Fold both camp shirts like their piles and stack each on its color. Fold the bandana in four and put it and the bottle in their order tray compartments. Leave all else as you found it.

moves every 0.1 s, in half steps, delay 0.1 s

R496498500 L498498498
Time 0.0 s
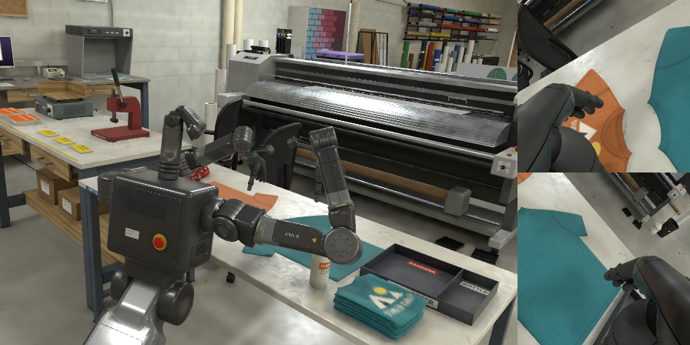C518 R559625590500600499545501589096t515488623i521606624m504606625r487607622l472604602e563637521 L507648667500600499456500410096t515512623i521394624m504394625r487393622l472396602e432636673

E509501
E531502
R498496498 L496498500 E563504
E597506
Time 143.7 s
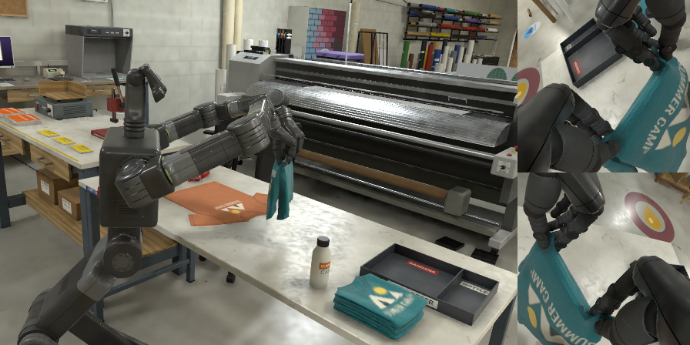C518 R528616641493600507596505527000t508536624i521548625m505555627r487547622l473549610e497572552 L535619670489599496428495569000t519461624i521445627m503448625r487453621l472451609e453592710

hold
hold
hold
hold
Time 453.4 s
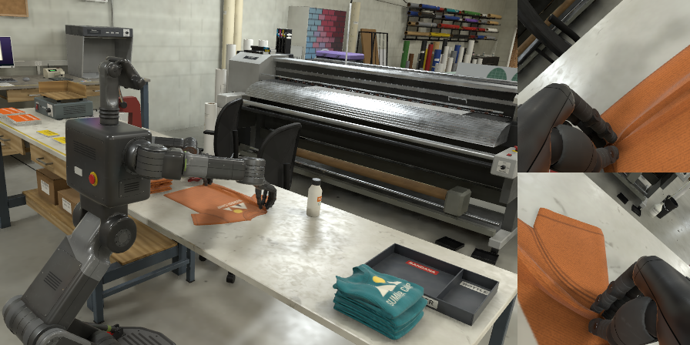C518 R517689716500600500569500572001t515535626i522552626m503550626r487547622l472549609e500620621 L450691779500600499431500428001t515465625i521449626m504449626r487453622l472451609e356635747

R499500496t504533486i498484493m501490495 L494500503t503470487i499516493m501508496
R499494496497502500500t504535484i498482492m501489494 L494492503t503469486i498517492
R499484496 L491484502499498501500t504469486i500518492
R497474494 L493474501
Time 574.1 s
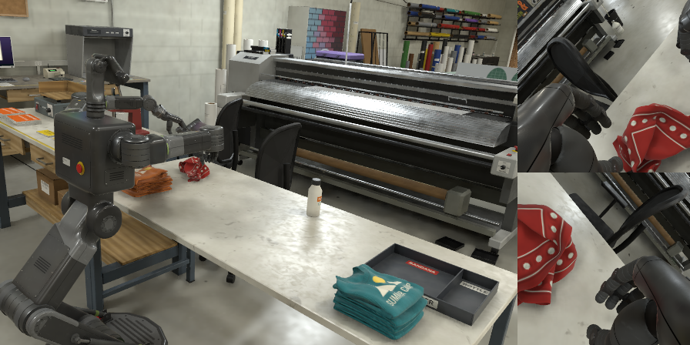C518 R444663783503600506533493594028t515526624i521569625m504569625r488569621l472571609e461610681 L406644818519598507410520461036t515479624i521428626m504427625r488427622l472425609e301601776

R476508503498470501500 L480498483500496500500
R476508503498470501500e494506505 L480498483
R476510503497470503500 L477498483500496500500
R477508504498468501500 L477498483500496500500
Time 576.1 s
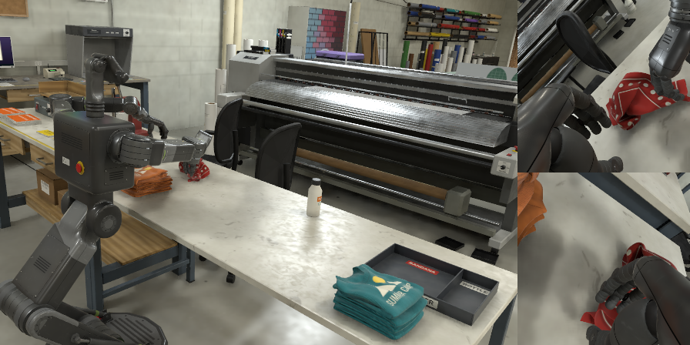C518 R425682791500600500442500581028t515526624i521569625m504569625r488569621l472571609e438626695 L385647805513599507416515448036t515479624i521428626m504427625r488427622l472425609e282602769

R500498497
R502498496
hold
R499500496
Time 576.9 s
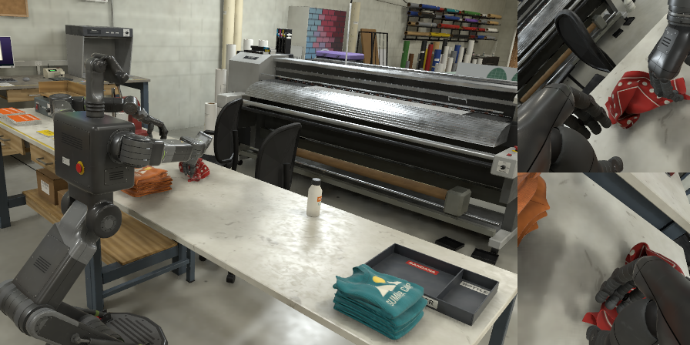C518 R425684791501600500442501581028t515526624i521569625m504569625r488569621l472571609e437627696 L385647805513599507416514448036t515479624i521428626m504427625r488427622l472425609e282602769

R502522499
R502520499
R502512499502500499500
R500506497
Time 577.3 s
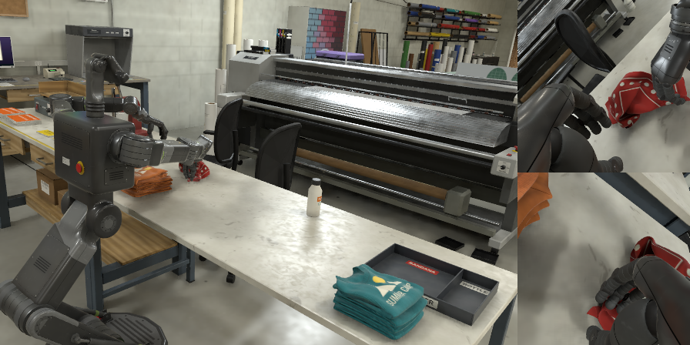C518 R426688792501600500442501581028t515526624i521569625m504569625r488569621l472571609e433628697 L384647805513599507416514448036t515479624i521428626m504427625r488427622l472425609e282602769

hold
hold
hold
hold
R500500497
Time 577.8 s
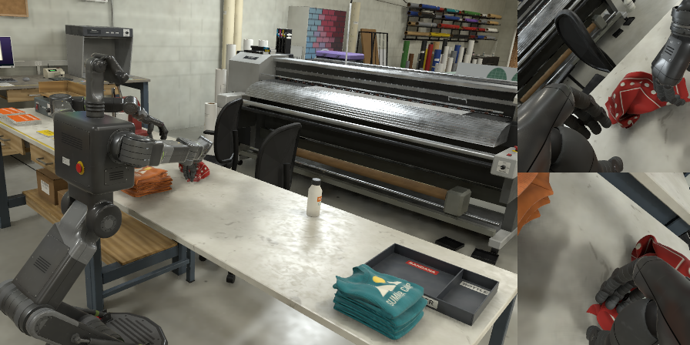C518 R426689792501600500442501581028t515526624i521569625m504569625r488569621l472571609e433628697 L385647805513599507416514448036t515479624i521428626m504427625r488427622l472425609e282602769

R500502497
R499504496
R500504494
R500504494
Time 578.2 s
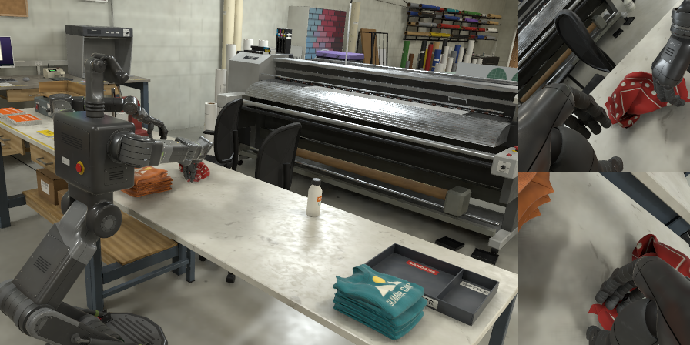C518 R426690792501600500442500581028t515526624i521569625m504569625r488569621l472571609e432628698 L384647805513599507416514448036t515479624i521428626m504427625r488427622l472425609e282602769

R500504494
R499504496m500500501
hold
hold
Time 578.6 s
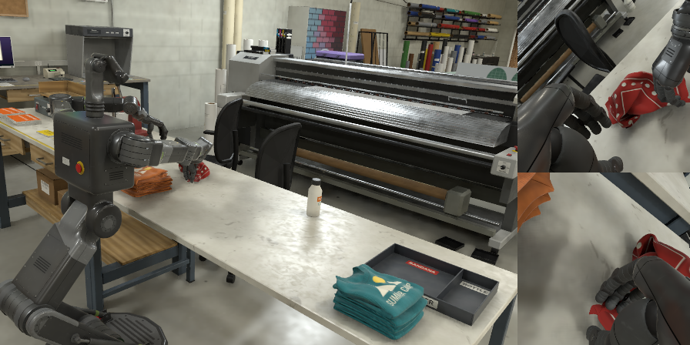C518 R426690792501600501442500581027t515525624i521569625m504567624r488569621l472571609e430628698 L384647805513599507416514448036t515479624i521428626m504427625r488427622l472425609e282602769

hold
Rt500502500i500499500m500499501r500498500l500497500
Rt500504500i500497500m500497501r500496500l500495500
Rt500504500m500497501r500496500l500495500
Rt500504500i500497500m500497501r500496500l500495500
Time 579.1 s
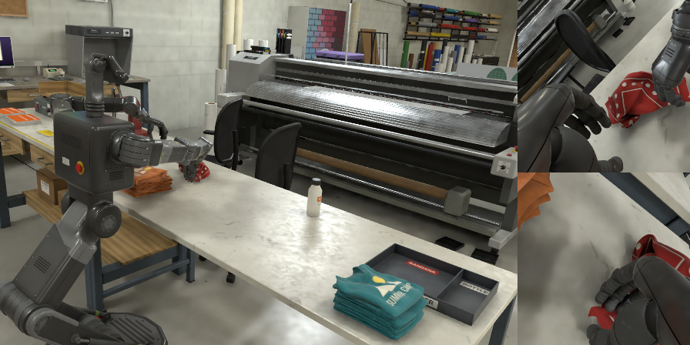C518 R426690792501600501442500581021t515528624i521566625m504563624r488565621l472566609e430628698 L385647805513599507416514448036t515479624i521428626m504427625r488427622l472425609e282602769

Rt500504500i500497500m500497501r500496500l500495500
Rt500504500i500497500m500497501r500496500l500495500
Rt500504500i500497500m500497501r500496500l500495500
Rt500504500i500497500m500497501r500496500l500495500
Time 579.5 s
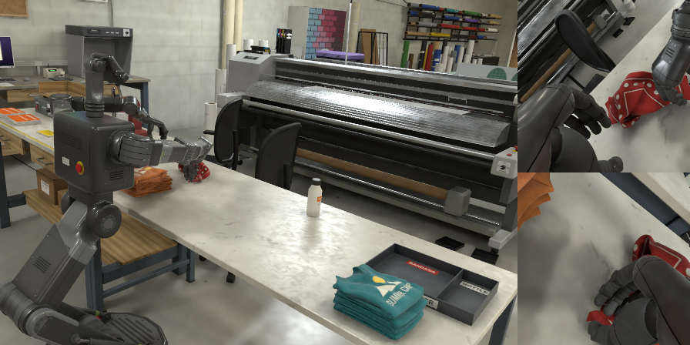C518 R426690792501600501442500581013t515532624i521563625m504558624r488560621l472560609e430628698 L385647805513599507416514448036t515479624i521428626m504427625r488427622l472425609e282602769

Rt500504500i500497500m500497501r500496500l501494500
Rt500505500i500496500m500497501r500496500l501494500
Rt500505500m500497501r500495500l500494500
Rt500506500i500496501m500496501r500495500l500495500
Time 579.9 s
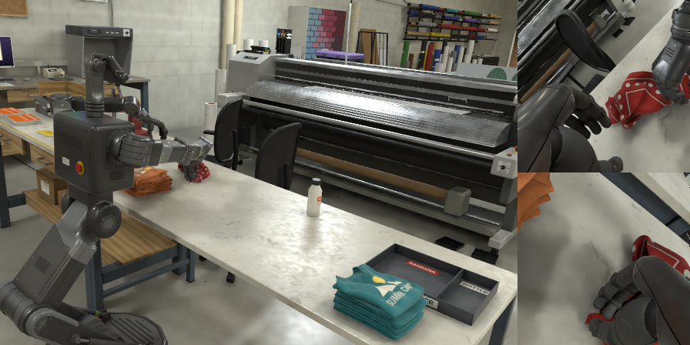C518 R426690792501600501442500581006t515535625i521558625m504554625r487555621l472553609e430628698 L384647805513599507416514448036t515479624i521428626m504427625r488427622l472425609e282602769

Rt500507499i500496500m500496500r500495500l500496500
Rt500508499i500495500m500498500r500495500
Rt500508499i500494500m500502500r500495500
R500502494t499507500i500495500
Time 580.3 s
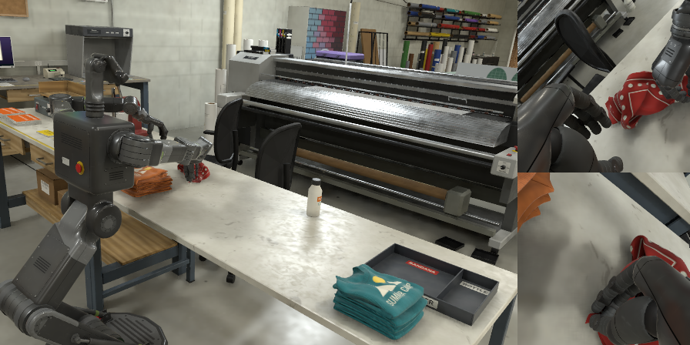C518 R426690792501600500442500581000t516540625i521554626m504551625r487549622l472549609e430628698 L384647805513599507416514448036t515479624i521428626m504427625r488427622l472425609e282602769

Rt499507499i500493498
R500504494t499505497i500495498m500499500
Rt500511496i499492497m500495499
Rt501514495i499491497m500494499
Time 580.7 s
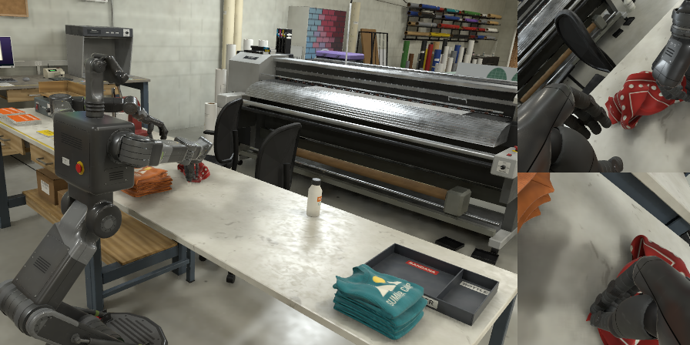C518 R426690792501600500442500581000t515542625i521551626m504552625r487547622l472549609e431628698 L385647805513599507416514448036t515479624i521428626m504427625r488427622l472425609e282602769

R500502494
hold
hold
hold
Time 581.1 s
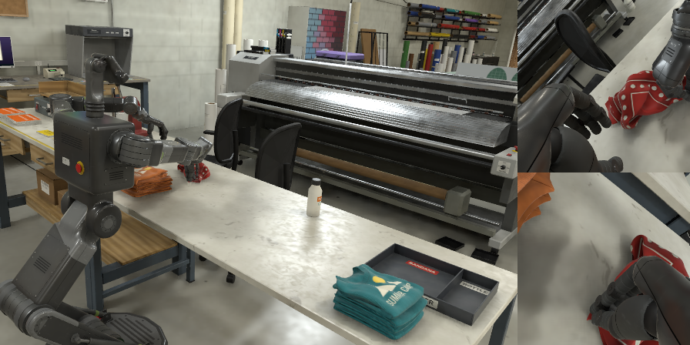C518 R426690792501600500442500581000t515544625i522551626m504548624r487547622l472549609e431628698 L384647805513599507416514448036t515479624i521428626m504427625r488427622l472425609e282602769

hold
R499496496t502519493i498488495m500498499
R500488494t503529488i498483493m500495498
R501474492500502500500t504530486i498482492m501495497
R502462490m501495497
R501456489501506502500t505529486i500478491m501494497
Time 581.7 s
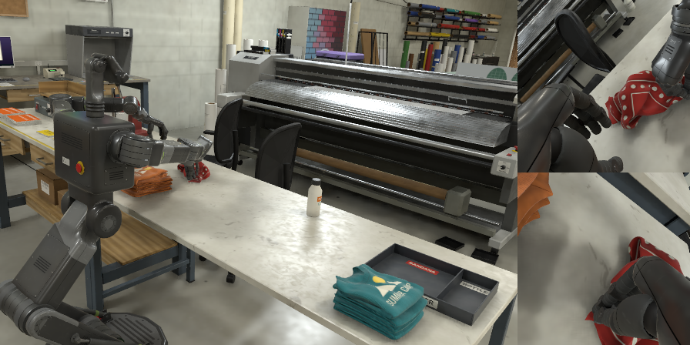C518 R426686791501600500442501582000t514547624i520553626m504548624r487547622l472549609e437628696 L385647805513599507416514448036t515479624i521428626m504427625r488427622l472425609e282602769

R498454489503508503500
R501454489504512505500i498479491
R502454487505512503500t501499500i499497499m500502501r500502500l500501500
R505454485505514503500t501496500i499499499r500504500l500504500
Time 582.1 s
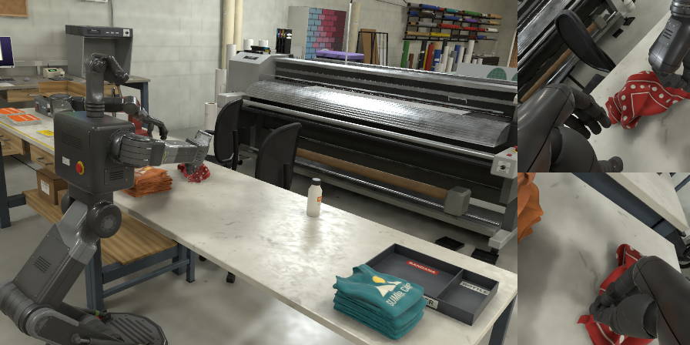C518 R426678790499600502448498585000t514546624i522552626m504548625r487547621l472549609e446626691 L385647805513599507416514448036t515479624i521428626m504427625r488427622l472425609e282602769

R503454482505514503500
R503456482505514503500t501507497i498494498m500500499
R503458482505514503500t502522491i498486495m500496498e537478478
R505460482505514503500t503524490i498485494m500495498
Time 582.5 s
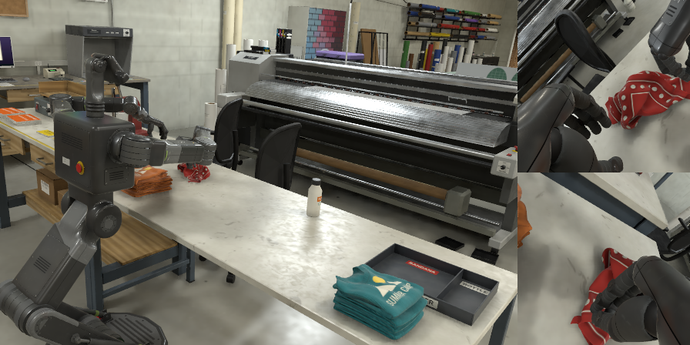C518 R427670787498600506456494590000t515545624i521553626m504549624r487551622l472553609e454623686 L385647805513599507416514448036t515479624i521428626m504427625r488427622l472425609e282603769

R505462482505512503500t502515494i499489495m500497499e522486489 Le499492498
R504468483503510503500t501504499i499494498m501500500e521484484
R501476486503506503500t502505498i499493498 L500496497
R502488490501504502500t502508497i498491497m501498499
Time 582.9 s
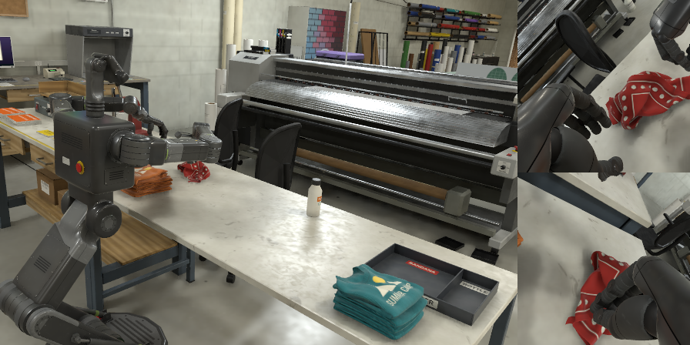C518 R428664784497600509463491592000t515546624i522553627m504549625r487551622l472553609e459620682 L384647805513599507416514448036t515479624i521428626m504427625r488427622l472425609e282602769

Rt501506497i498492497m500499499
R500496497t501508497m500498499
Rt502512495i499490496m500498499
Rt502517493i499487495m500496498
Rt502517493
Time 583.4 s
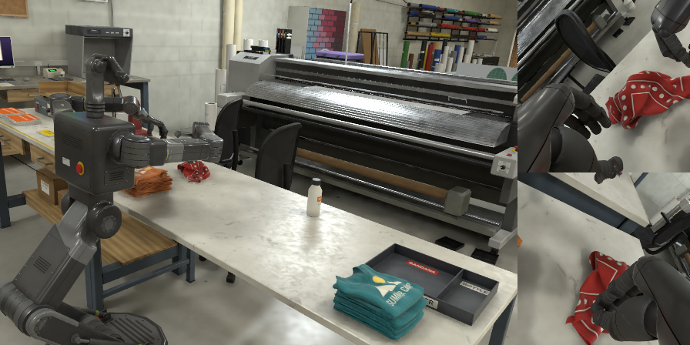C518 R428664784497600509464490593000t514547623i521553626m504549625r487551622l472553609e460619682 L384647805513599507416514448036t515479624i521428626m504427625r488427622l472425609e282602769

hold
Rt502512495i499489496m501497499
Rt502511496i499490496m501498499
hold
Rt502512495i498490496
Rt502513494i498489495m500497498
hold
Rt502516493i498487495m500496498
Rt503521489i498484493m500494497
Rt503520490
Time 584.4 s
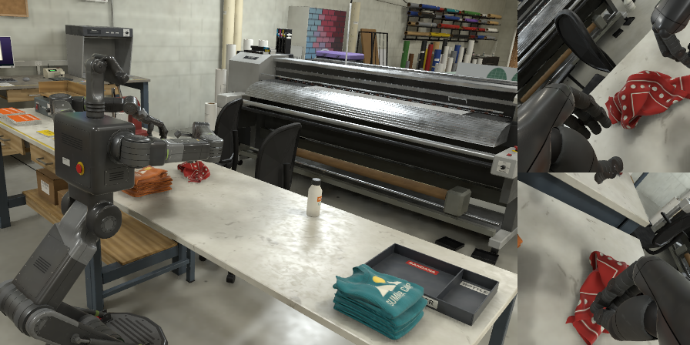C518 R428664784496600509464490593000t515548623i522553626m504549624r487551622l472553609e460620682 L384647805513599507416514448036t515479624i521428626m504427625r488427622l472425609e282602769

Rt503517492i496487494m501496498
Rt503515493m501495498
Rt503514493i496490496
Rt504514493i498488495m501494497
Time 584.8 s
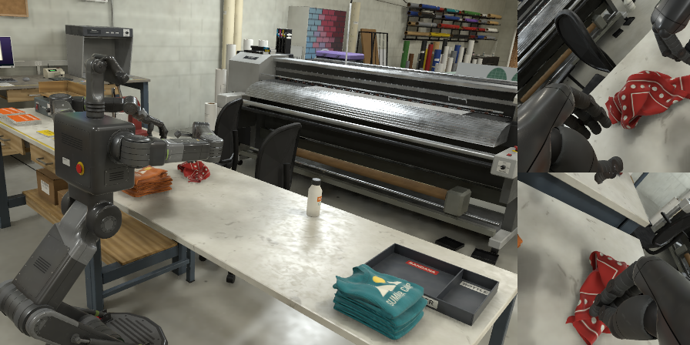C518 R428664784496600509463490593000t513554620i521549625m503550625r487551622l472553609e460619682 L384647805513599507416514448036t515479624i521428626m504427625r488427622l472425609e282602769

Rt504509496i499490496m502495498
Rt503506497i499491496m501496498
Rm501496498
Rt503507497
Rt503510496i498490496m501495498
Rt503510495m501495497
Rt503506497i498492497m501496498
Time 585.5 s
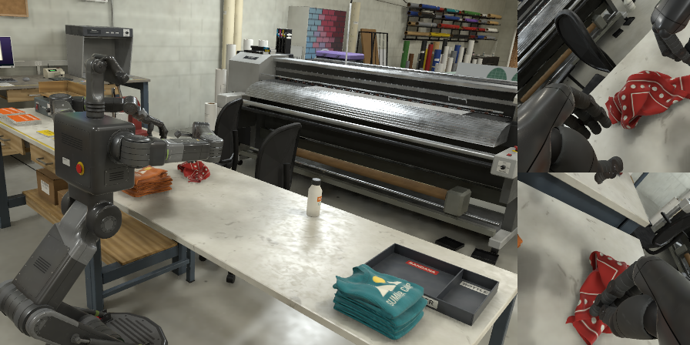C518 R428664784496600509463490593000t513554620i522550625m503550625r487551622l472553609e460619682 L384647805513599507416514448036t515479624i521428626m504427625r488427622l472425609e282602769

Rt503502499i498494497m501497498
Rt503505498i498492497
Rt503507497i499491496m501496498
Rt504509496i499490496m501495498
Rt503507497i498491496m501496498
hold
Rt503505498i498492497
Rt503506497
hold
Rt503504499i499493497
Rt503505498i499492496
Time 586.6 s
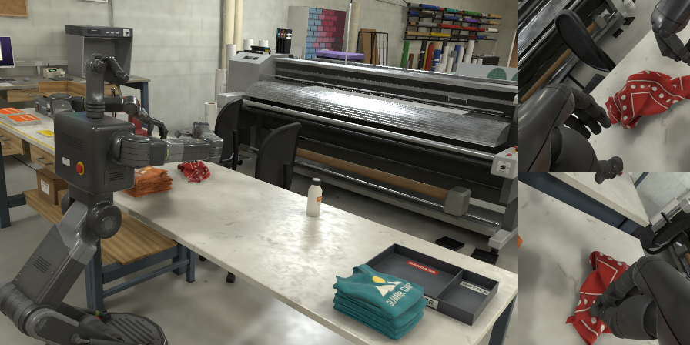C518 R428664784496600509464490593000t513554621i522549625m503550625r487551622l472553609e460619682 L384647805513599507416514448036t515479624i521428626m504427625r488427622l472425609e282602769

hold
Rt503506497i498492497
Rt503509495i498491496m501495497
Rt503508496m501495498
Rt503507497i498491496
Rt503510495i497491496
Rt503508497i497492497
Rt503506497m501496498
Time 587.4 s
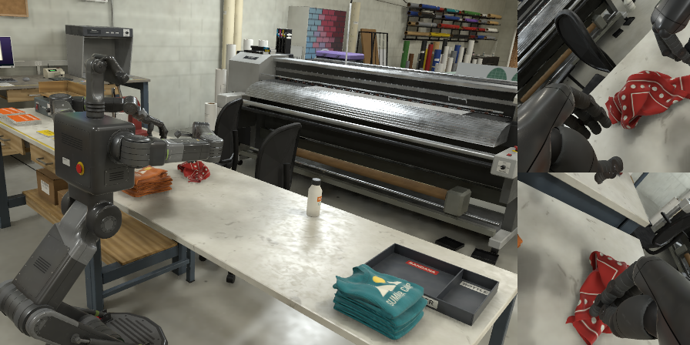C518 R428664784496600509464490593000t513555620i521550625m503550625r487551622l472553609e460619682 L384647805513599507416514448036t515479624i521428626m504427625r488427622l472425609e282602769

Rt503504498i499493497m502497498
Rt503500500i499494498
Rt503505498i499492497m501496498
Rt503508496i498490495m501495497
Rt503505498i498492496m501496498
Rt503507497i499491496
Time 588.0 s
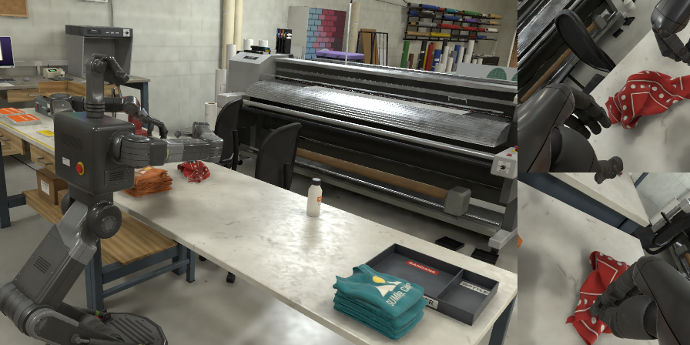C518 R428664784496600509463490593000t513555620i521549625m503550625r487551622l472553609e460619682 L384647805513599507416514448036t515479624i521428626m504427625r488427622l472425609e282602769

Rt504512494i499488495m501494497
Rt504511495i498489495
Rt503508496i497491496m501495497
Rt502506497i497492497m501496498
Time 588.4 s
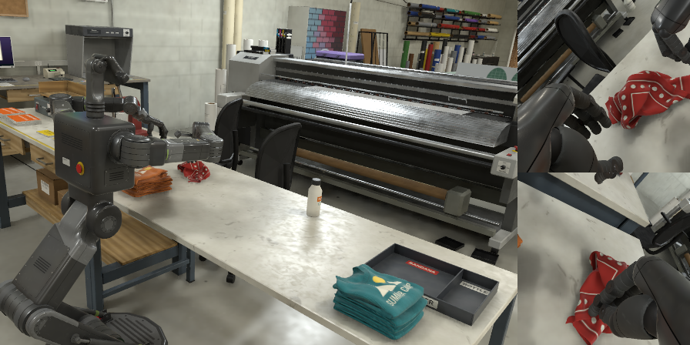C518 R428664784497600509463490593000t514555620i522549625m503550625r487551622l472553609e460619682 L384647805513599507416514448036t515479624i521428626m504427625r488427622l472425609e282602769

Rt503507497m501495498
Rt503506497i498491496
Rt503503499i498493497m501496498
Rt503502499m501497498
Rt503504498i499493497m501496498
R500500500t503499500i499497498m501500499r500503501l500503500
R501504504499498498500t502482504i501512502m500510501r500509501l498513501
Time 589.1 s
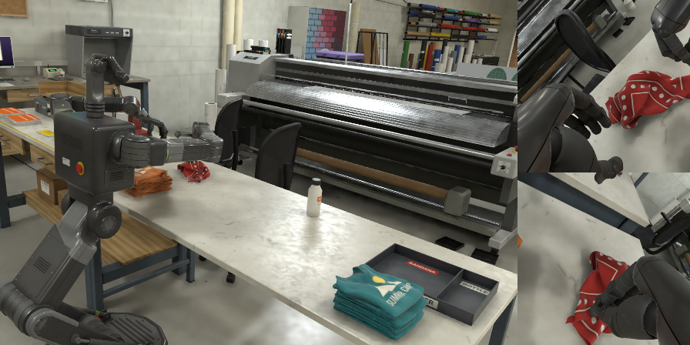C518 R428664784497600509464490593000t514555620i522549625m503550625r487551622l472553609e460620682 L384647805513599507416514448036t515479624i521428626m504427625r488427622l472425609e282602769

R501510510497498497500t501467505i500525502m499524501r500520501l499522501
R500516516495496497500t501460506i501529502m499527501r500522500l500522500
R500522518495496497500t502463506i499525501m501521501r500515499
R500526518495496497500i498509499m501508499r500510499l502508499
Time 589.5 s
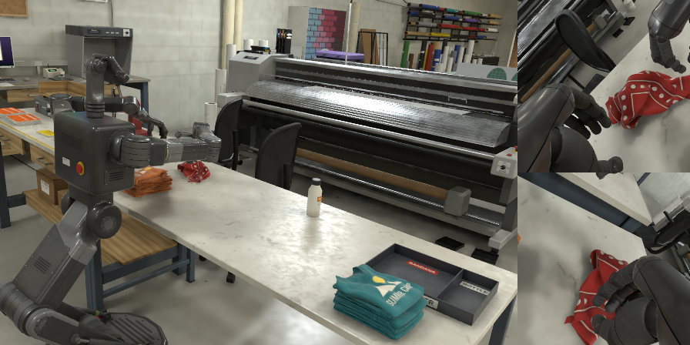C518 R428666787498600506462493592035t515524625i523574627m503574626r487572623l471576610e455621686 L384647805513599507416514448036t515479624i521428626m504427625r488427622l472425609e282602769

R500528518495496497500t500495499l501504499
R499528517495496497500
R500530516495496497500
R501530513
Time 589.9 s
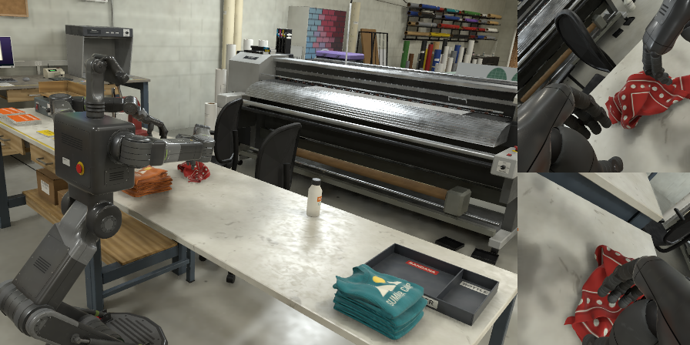C518 R428672791500600502459498591048t515515624i521578626m504578625r487579622l472581609e448623691 L384647805513599507416514448036t515479624i521428626m504427625r488427622l472425609e282602769

R502532511499500498500
R502534509499500498500
R501534507
R500534503499500498500
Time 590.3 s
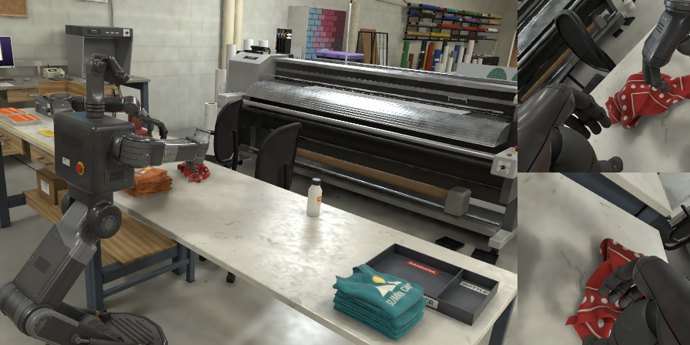C518 R428679793500600500458500591048t515515624i521578626m504578625r487579622l472582609e441625694 L384647805513599507416514448036t515479624i521428626m504427625r488427622l472425609e282602769

R500534500
R502532499
R500526497
R500520497
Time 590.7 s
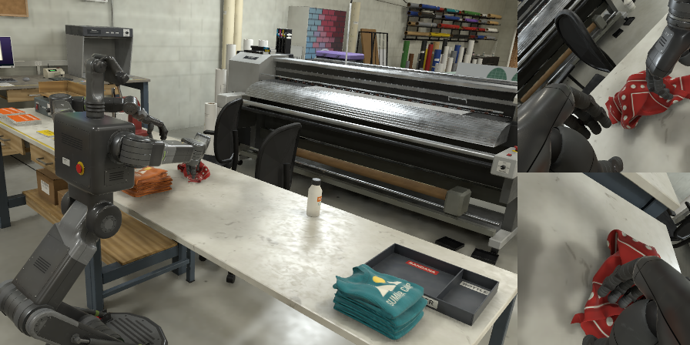C518 R428686794501600500458501591048t515515624i521578626m504578625r487579622l472582609e438628695 L384647805513599507416514448036t515479624i521428626m504427625r488427622l472425609e282602769

R500510497
hold
hold
hold
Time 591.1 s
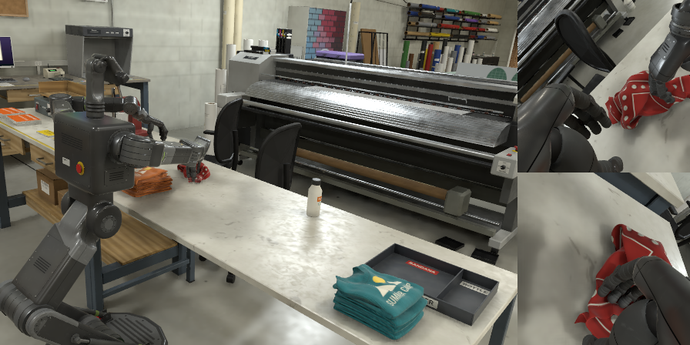C518 R428688794501600500458501591048t515515624i521578626m504578625r487579622l472582609e437629696 L384647805513599507416514448036t515479624i521428626m504427625r488427622l472425609e282602769

hold
R502498496
R502502496
hold
R499504496
R499504496
R499504496
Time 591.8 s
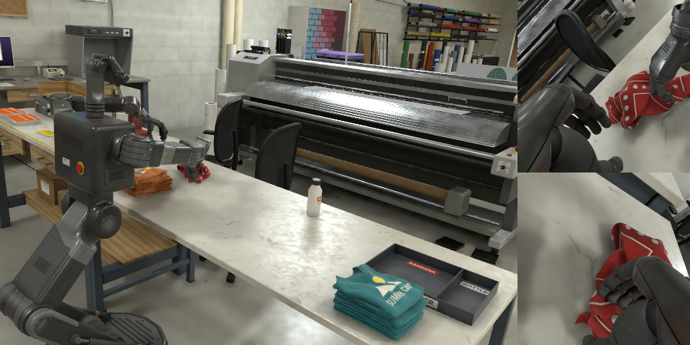C518 R428689794501600500458501591048t515515624i521578626m504578625r487579622l472582609e436630696 L384647805513599507416514448036t515479624i521428626m504427625r488427622l472425609e282602769

R499504496
R499504496
R499504496
hold
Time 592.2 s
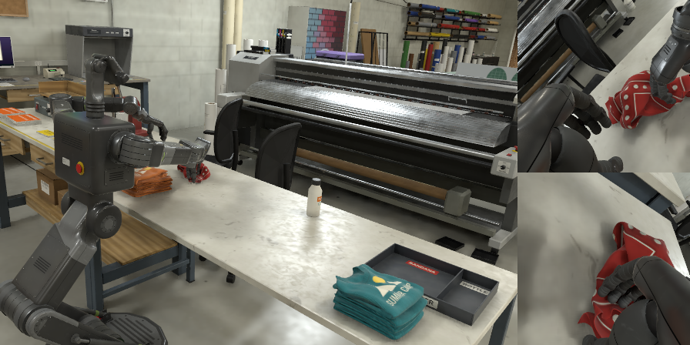C518 R428690794501600500458500591048t515515624i521578626m504578625r487579622l472582609e436630696 L384647805513599507416514448036t515479624i521428626m504427625r488427622l472425609e282602769

Ri501501499
Rm501501501
Ri501501500
Rt500504501i500497501m500498501r500496500l500496500
Rt500505500i500496500m500496500r500495500l500495500
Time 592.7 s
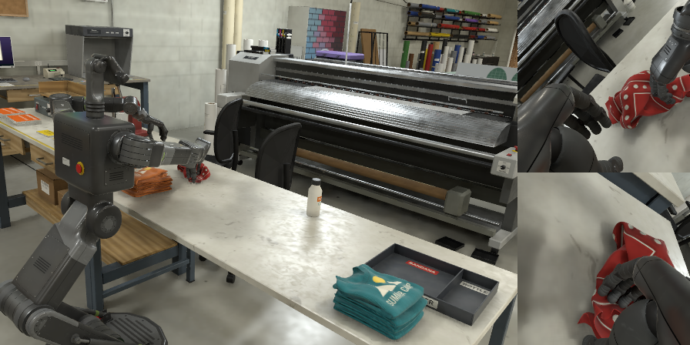C518 R428690794501600501459500591048t515515624i521579625m504578625r487579622l472581609e436630696 L384647805513599507416514448036t515479624i521428626m504427625r488427622l472425609e282602769

Rt500505500i500495500m500496500r500495500l500495500
Rt500505500i500495500m500495500r500495500l500495500
Rr500495500l500495500
Rt500504500i500495500m500496500r500495500l500495500
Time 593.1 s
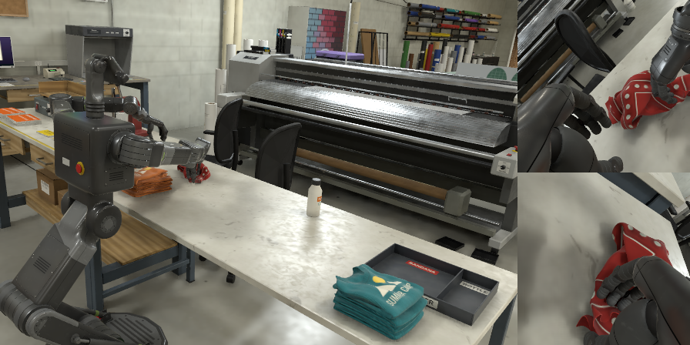C518 R428690794501600501458500591037t515520625i521573625m504572625r487573622l472574609e436630696 L384647805513599507416514448036t515479624i521428626m504427625r488427622l472425609e282602769

Rt500505500i500495500m500496500r500495500l500495500
Ri500495500m500496500r500495500l500495500
Rt500506499i500495500m500496500r500495500l500495500
Rt500506499i500495500m500496500r500494500l500495500
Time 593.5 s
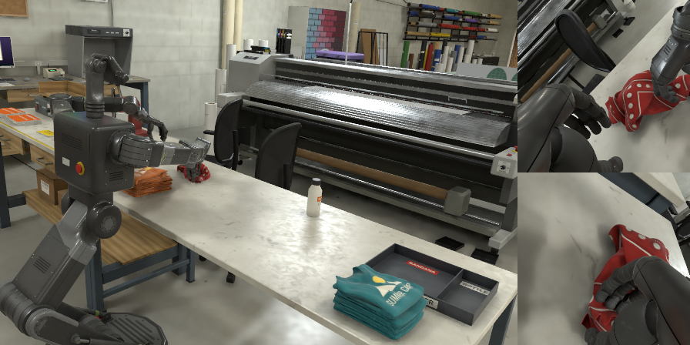C518 R428690794501600500458500591029t515524625i521568625m504568625r487566622l472568609e436630696 L384647805513599507416514448036t515479624i521428626m504427625r488427622l472425609e282602769

Rt500505500i500496500m500496501r500494500l500495500
Rt500504500i500496500m500496500r500494500l501495500
Rt500504500i500496500m500496500r500494500l501495500
Rt500505500i500496500m500495500r500494500l500495500
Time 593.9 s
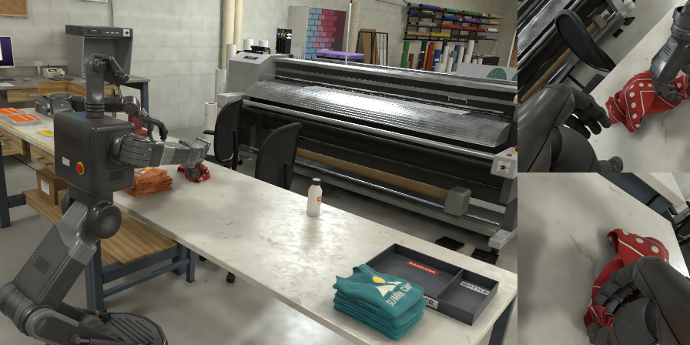C518 R428690794501600500458500591018t515529624i521562625m504563625r487559622l472561609e436630696 L384647805513599507416514448036t515479624i521428626m504427625r488427622l472425609e282602769

Rt500505500i500496500r500494500l500495500
Rt500505500i500496500m500496500r500494499l500495500
Rt500506499i500495500m500495500r500494499l500495500
Rt500507499i500495500r500494500l500495500
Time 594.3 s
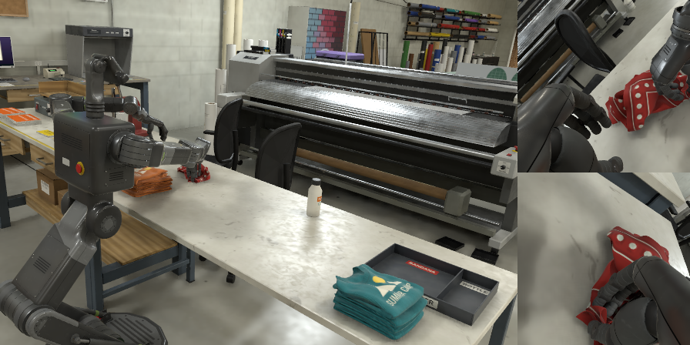C518 R428690794501600500458500591010t515532625i521558625m504558625r487552622l472555609e436630696 L384647805513599507416514448036t515479624i521428626m504427625r488427622l472425609e282602769

Rt500507499i500494500m500495500l500495500
Rt500507499i500494499m500495500
Rt500501500i500493499m500495500
Ri499493498m500495500
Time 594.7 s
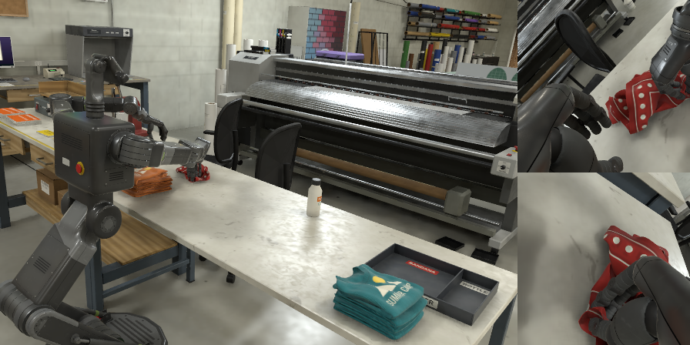C518 R428690794501600500458500591003t515535625i522554626m504552625r487547622l472550609e436630696 L384647805513599507416514448036t515479624i521428626m504427625r488427622l472425609e282602769

Ri499493498m500495500
Rt500509498i499496499m500499499
Rt501515496i499495498m500499498
Rt501519495i499492497m501498498
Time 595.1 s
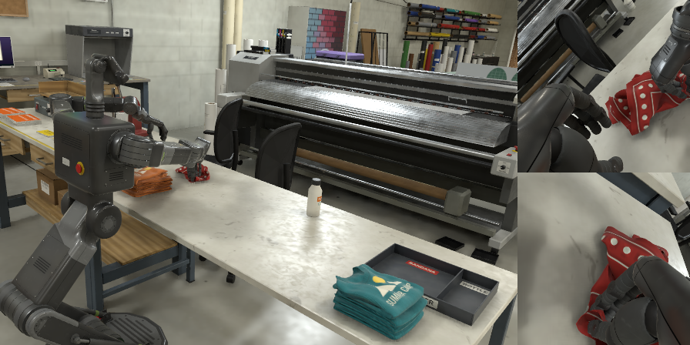C518 R428690794501600500458500591002t515533625i521551626m504550625r487547622l472549609e436630696 L384647805513599507416514448036t515479624i521428626m504427625r488427622l472425609e282602769

hold
Rt502517495
hold
R502504496t502521493i499490496m500495498
R502496496t504530488i498485494m500493497
R502486496498502501500t504533486i498483493m500492496
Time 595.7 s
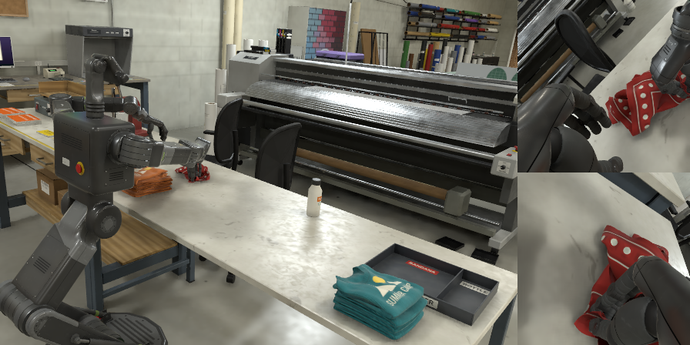C518 R428690794501600500458500591001t514535625i521551626m504551625r487547622l472549609e436630696 L384647805513599507416514448036t515479624i521428626m504427625r488427622l472425609e282602769

R503472495
R505460493500504500500m501492496
R506454489503506500500
R505452488504508502500t504533485m501491495
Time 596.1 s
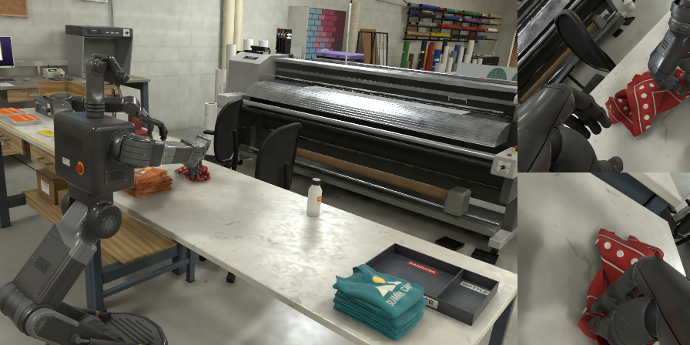C518 R429685794501600500460501592000t515536625i522550625m503551626r487547622l472549609e441628694 L384647806513599507416514448036t515479624i521428626m504427625r488427622l472425609e282602769

R505452488504510502500
R502452487505512503500
R504452486505512503500i497483492m502491496
R503454482505510503500
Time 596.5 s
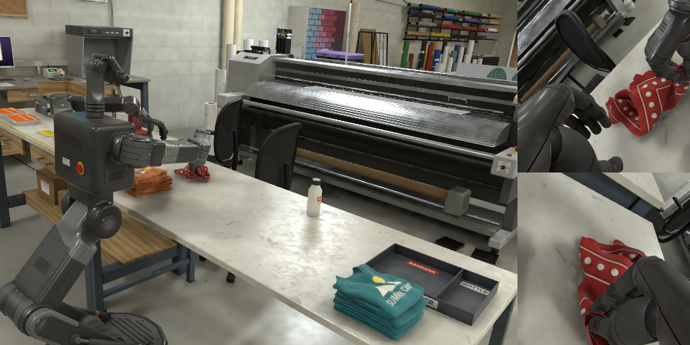C518 R430676792500600503467497594000t515536625i522550626m502551625r487547622l472549609e449625690 L384647805513599507416514448036t515479624i521428626m504427625r488427622l472425609e282602769

R503452482505510503500e534472481
R501452483506510500500e531470481
R501452483504510502500
R500458484504510502500
